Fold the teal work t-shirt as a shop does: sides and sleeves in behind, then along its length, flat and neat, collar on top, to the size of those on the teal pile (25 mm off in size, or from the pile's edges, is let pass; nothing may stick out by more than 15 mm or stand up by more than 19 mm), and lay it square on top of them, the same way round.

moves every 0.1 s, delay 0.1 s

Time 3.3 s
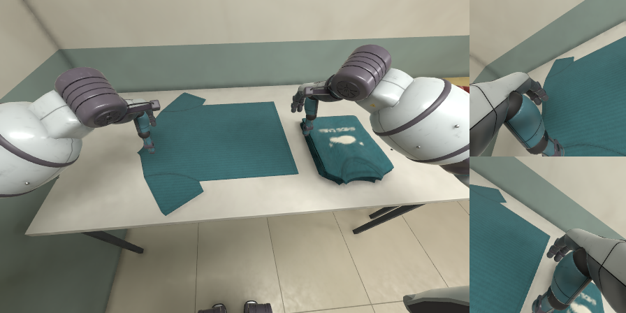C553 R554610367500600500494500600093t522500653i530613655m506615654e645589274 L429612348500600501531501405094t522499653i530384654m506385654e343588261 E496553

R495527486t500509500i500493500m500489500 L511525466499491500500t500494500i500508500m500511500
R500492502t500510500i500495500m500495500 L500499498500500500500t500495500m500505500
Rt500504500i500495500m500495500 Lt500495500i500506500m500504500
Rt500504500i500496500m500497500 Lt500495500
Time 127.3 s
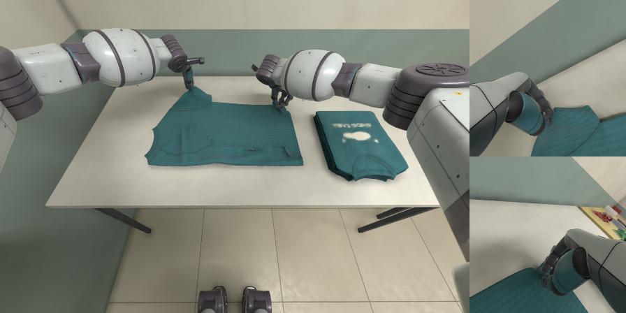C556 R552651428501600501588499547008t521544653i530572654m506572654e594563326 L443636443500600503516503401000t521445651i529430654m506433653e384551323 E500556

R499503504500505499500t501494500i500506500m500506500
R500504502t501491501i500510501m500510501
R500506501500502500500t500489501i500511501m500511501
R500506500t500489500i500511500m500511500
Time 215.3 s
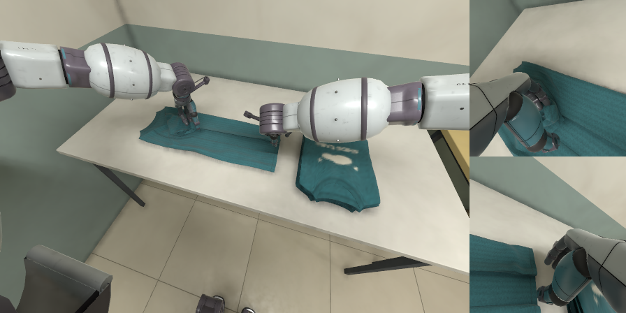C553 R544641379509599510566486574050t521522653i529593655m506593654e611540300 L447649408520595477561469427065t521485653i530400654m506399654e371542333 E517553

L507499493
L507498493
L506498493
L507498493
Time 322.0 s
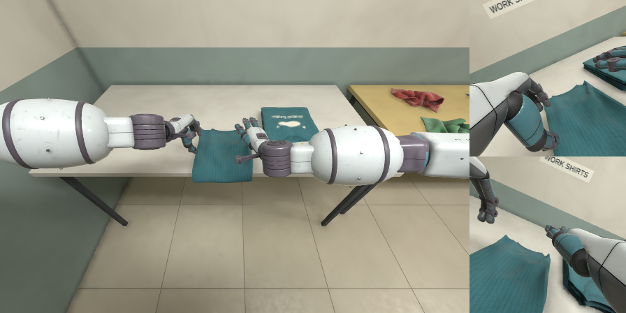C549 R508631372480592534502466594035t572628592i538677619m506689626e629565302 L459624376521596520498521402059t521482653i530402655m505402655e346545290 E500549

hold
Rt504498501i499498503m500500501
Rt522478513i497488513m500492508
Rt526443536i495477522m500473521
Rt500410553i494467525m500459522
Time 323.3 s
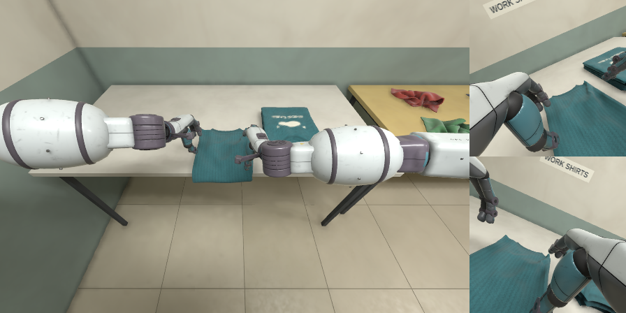C549 R508632371480592534502465594119t522489653i530628654m506629654e630566301 L459624375521595521498522402061t521483653i530401655m505401655e345547289 E500549

R499500478505500500500t500504500i500497500m499498500e503506494 L500507473510500499500t500504500i500497500m500496500e490516486
R498502474505499500500t500504500i500495500m499494500e503508494 L501509470511500499500t500503500m500497500
R498503472506500500500t500505499i500493499m500491500e502512494 L501512468512500500500t500505500i500495500m500495500
R499504471508500500500t500509500i500497498m500490500e501516493 L501516467513500500500t500502500i500498500m500498500
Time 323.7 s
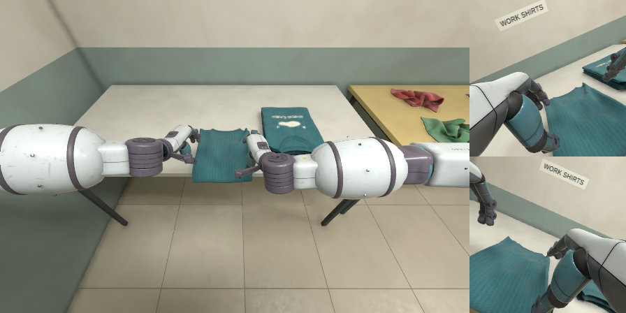C549 R508632362480589541502458591104t522496654i530618657m505624654e631571298 L459628364521591535498536407069t521487653i530397655m505397655e342555283 E500549

R499504471509500500500t500510500i500498498m500490500e501518493 L501517467513500500500t500505500i500496500m500496500
R499507471509500500500t500504500i500497499m500489500e500521492 L500518468513500500500t500502500i500498500m500498500
R499510471510500500500t500504500m500495500e498523492 L500520469513500499500t500504500i500496500m501496500
R500516473511500499500t500502500i500496500m500496500e496525492 L501522471513500499500
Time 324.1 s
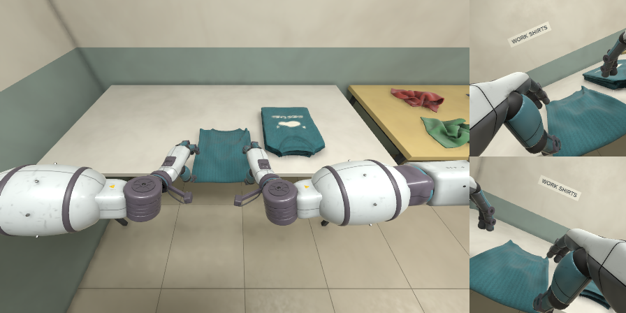C549 R508634349480583553502446584086t522506653i530614655m506611654e631579295 L458634350521583552498554416077t521491653i530393655m505393655e340566276 E500549

R500522475511500499500i500496500e494528492 L501523474513500500500t501503500i500497500m500497500
R500525479511500500500t500502500i500498500e493529491 L500524478511500500500t501503500m500498500
R499526481511500500500t500499500i500498500m500501500e492528492 L500523481510500500500
R499524483510500500500t500498500i500501500m500502500e492524493 L500521484509500500500t500501500
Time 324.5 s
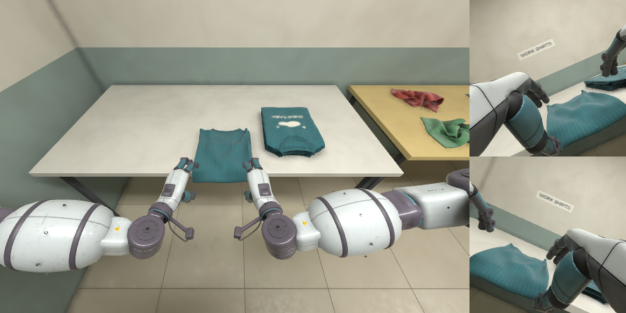C549 R507642339480573566502433574081t522508653i530610655m506609654e628591291 L458643340522572566499568426084t522494653i530390655m506390655e342577274 E500549

R500521486508500500500e493520494 L501518487507500500500
R500515491505500500500i500501500 L500513492504500500500
Rt500499500 L500506497
hold
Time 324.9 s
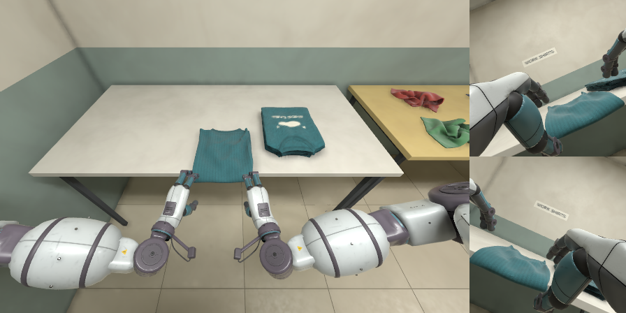C549 R507649334480566573502426567084t522506653i530611655m506611654e626597289 L458649335522566572499574433084t522495653i530390655m506390655e343582273 E500549

R500501500500500499500 L500500500500500500500
hold
R500500500500500500500 L500500500
R500503501502500500500 L501504502502500500500
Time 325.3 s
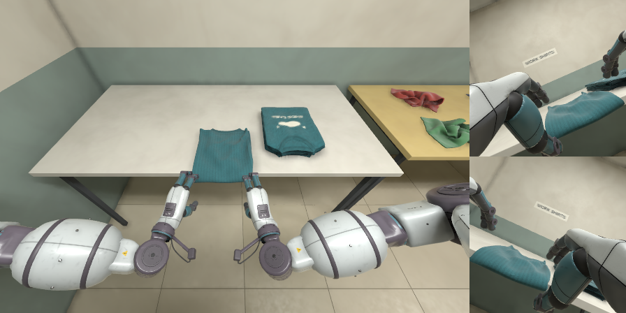C549 R507650334481566573501426567085t521506653i530611655m506611654e626597289 L458649335522566572499574433084t522495653i530390655m506390655e344582273 E500549

R499510503506500500500 L501510504506500500500
R499516506509500500500t500501500m500499500 L501515506509500500500t500498500i500498500
R499517508511500500500t500505500i500497500m500498500e489512501 L501516507511500500500t500499500i500500499
R499516510512500500500t500501500i501500500m500499500e487511503 L501517510512500500500t500499500i500498500
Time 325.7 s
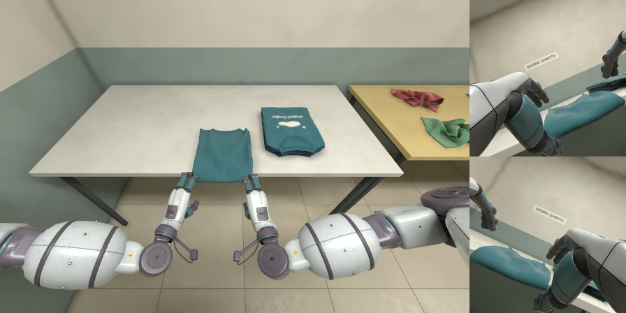C549 R507654337481558579501419559084t521506653i530611655m506610654e623602289 L459654338522558578499580441084t522494653i530389655m506390655e347589275 E500549

R500517512512500500500t500499500i500499500e487513503 L500518512512500500500i500501500
R500519514513500500500t500498500e486514503 L500518514513500500500t500499500
R500517516513500500500e487516499 L500517516513500500500t499500500m500501500
R500514518511500500500t500501500e489515497 L500515518511499500500t500499500
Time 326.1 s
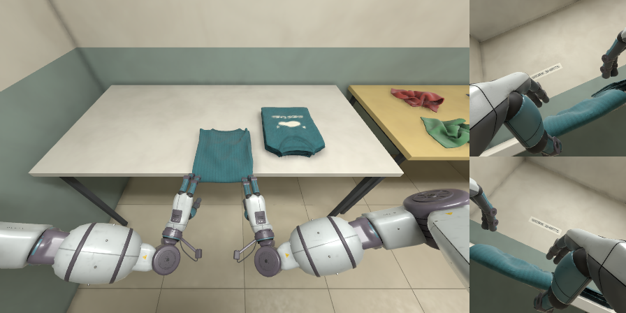C549 R507661343481541589501409542083t521507653i530610655m506609654e617608290 L459661344523542588499590457083t522494653i530390655m506390655e355597279 E500549

R501512518508500500500t500504500i500498500m500498500 L501512518508499500500t500497500
R500508521506500500500t500499500i500501500m500499500 L501507520506500500500t500492500i500503500m500502500e513507511
R500506523505500500500t500504500i500497500m500498500 L500506523504500500500t500499500i500502500e512503511
R500505524504500500500t500500499i500499500 L500505524503500500500t500499500i500500499e511503510
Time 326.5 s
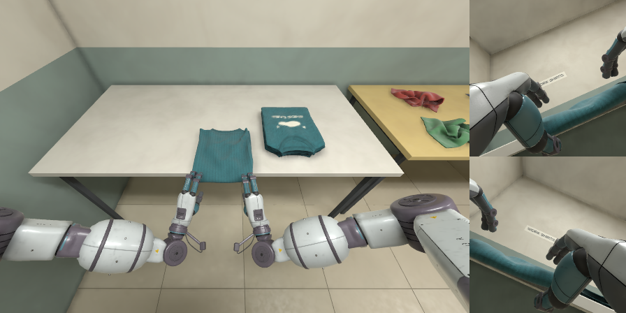C549 R507665352481530593501405531081t521508654i530609655m506608654e612611291 L459664353523530592499595469077t521489653i530392655m506391655e361601284 E500549

R500504522t500502500 L500504522503500500500t500502500i500501500m500502500e509503508
R501504517501500499500t500507500i500495500m500496500 L500504518t500499500i500502500m500503500e507503506
R501502512t500502500i500497500m500498500 L499503512t500498500m500501500e505502504
R500503508t500503500i500496500m500495500 L500504507t500493500i500505500m500501500
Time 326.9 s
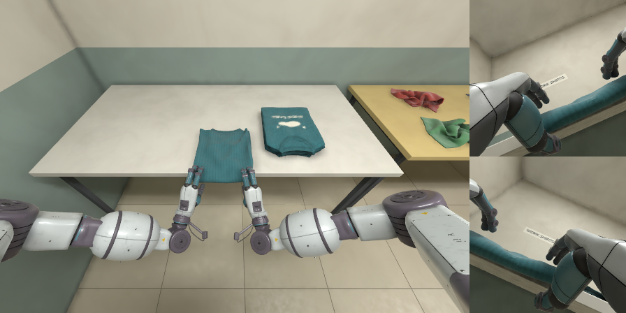C549 R507667360481527594500404528072t522513653i530605655m506606654e610611293 L459667362523527594499596472076t521490653i530393655m506394655e364603286 E500549

R499504506t500503500m500498500 L500504506t500498500i500502500m500503500
R500504505t500508500i500495500m500497500 L500504505t500496500i500505500m500505500
R500503504t500501500i500498500m500498500 L500504504t500496500i500505500m500505500
R500501503t500502500i500496500m500495500 L500503503m500505500
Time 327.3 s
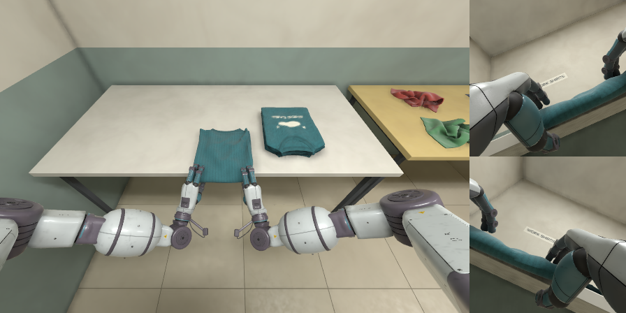C549 R507668363481527594500404528064t522518653i530601655m506603655e609611293 L460668364523527593499596472067t522485653i530398655m506397655e365603287 E500549

Rt500502500i500495500m500495500 L500501502t500497500i500505500m500505500
Rt500504500m500495500 L500499500t500497500i500505500m500505500
R501499500t500504500i500496500m500495500 L500498499t500497500i500505500m500505500
R500498499t500504500i500495500m500495500 L500498499t500496500i500505500m500505500
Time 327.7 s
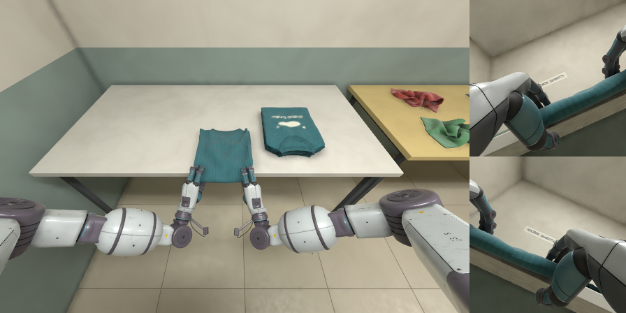C549 R507668364481527594500404528057t522520653i529596655m506598655e609611293 L460668365523527593499596472056t522481653i529404655m506403655e365603287 E500549

R500498498t499500500i500499500m500499500 L500498498t500496500i500504500m500505500
R500498497t500505499i500496499m500498499 L500498497t500496500i500505500m500505500
R500498497t499500500i500498500m500498500 L499498497t500496500
R500498497t500503500i500495500m500495500 L500498498t500496500i500504500m500505500
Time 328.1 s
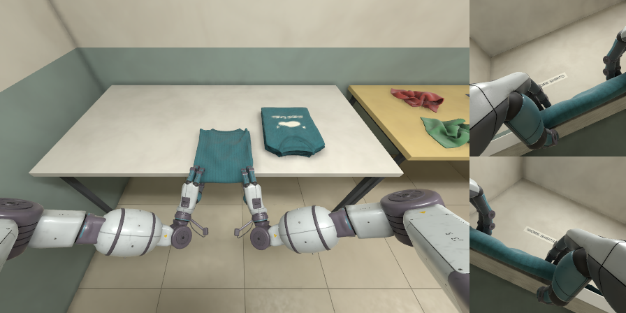C549 R507667363481527594500404528050t522524653i529593654m506595654e610611293 L460668364523527593499596472046t522476653i529410655m506409655e365603287 E500549

R500498498t500503500i500496500m500495500 L500498498t500496500
R500498498t500504500i500495500m500495500 L500497498t500496500i500504500m500505500
R500498499t500504500i500496500m500495500 L500497498t500496500
R500498498t500503500i500495500m500495500 L501498499t500496500i500504500m500504500
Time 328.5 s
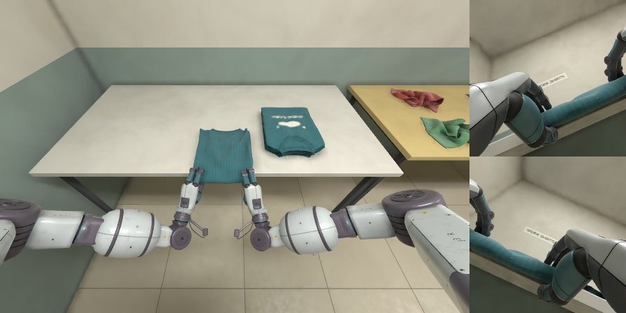C549 R507666362481527594500404528042t521527653i529588655m506590655e610611293 L459666363523527593499596472037t522472653i529414655m506414655e364602286 E500549

R500497498t500504500m500494500 L500498499t499496500
R500497499t500504500i500495500m500494500 L500497498t499495500i500504500m500504500
R500497499t500504500 L500497498t500499500i500501500m500501499
R500497499t500504500i500496500m500495499 L500498499t501493499i500505499m500504499
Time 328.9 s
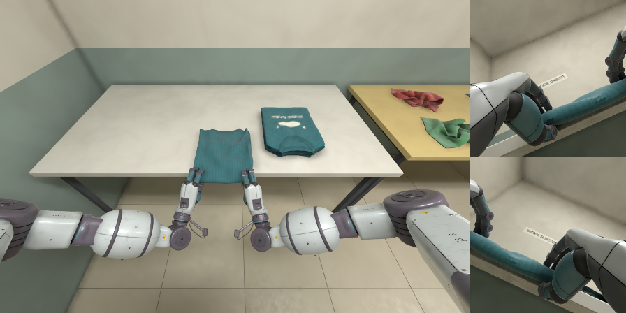C549 R507665361481527594500404528032t522531653i529582655m506583655e611610293 L460665362523527593499596472028t521467653i529418655m506418655e363602286 E500549

R500497499t500504500 L500497499t501487497i500510498m500506498
R500497499t500504500i500496500m500495500 L500497499t501483495i500512497m500507498
R500497499t500504500m500496500e500497503 L500497499t501486496i500510497m500506498
R500497499t499504500 L500497499m500505499
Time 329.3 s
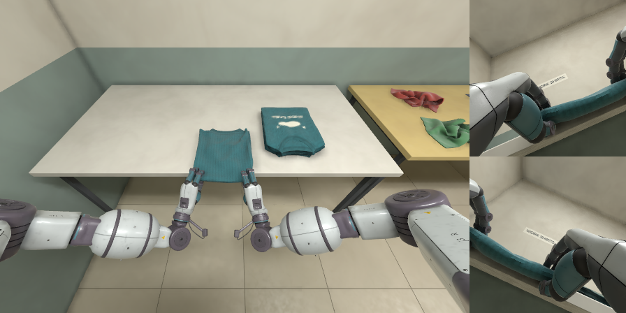C549 R507664361481527594500404528023t522535653i529578655m506579655e611609293 L460664362523527593499596472012t522457651i529426653m506423653e363601286 E500549

Rt500502499i500498499 Le501498503
Rt500509498i500493498m500496499 Lt501490497i500506498
Rt501514496i500490497m500494498 Li500507498m500503499
Rt501515496i500490497m500494498 Lt501489497m500504499
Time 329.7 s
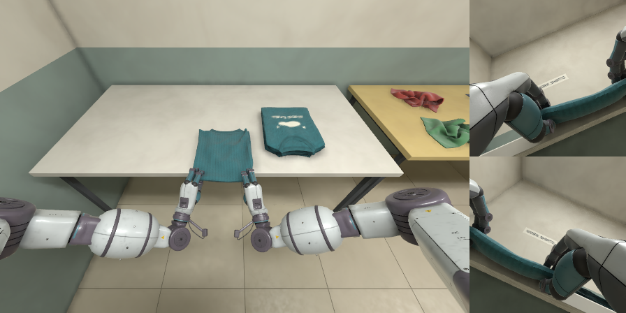C549 R507663360481527594500404528013t522541652i529573654m506576654e611609293 L460663361523527593499596472010t522456651i530427653m506425653e363601286 E500549

Rt501512496i500492497m500495498
Ri500492498 Li500507498
Li500508498m500504499
Rm500495498 Lt501488496
Rt501510497i500491497
Rt501511497 Li500508498m500504499
